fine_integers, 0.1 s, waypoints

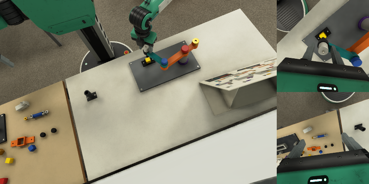R 399 -291 320, 0 0 -100, 0 100 0, 110. L 393 359 151, 0 0 -100, 65 76 0, 48. Camera 899 310 891, -36 -5 -93, 23 96 -14
39903,-29083,32026,-2,-31397,18,11000,39337,35890,15078,10972,29417,-8,4752

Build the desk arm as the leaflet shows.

39892,-29123,32023,0,-31405,14,11000,39351,35867,16193,10978,29408,-70,5052
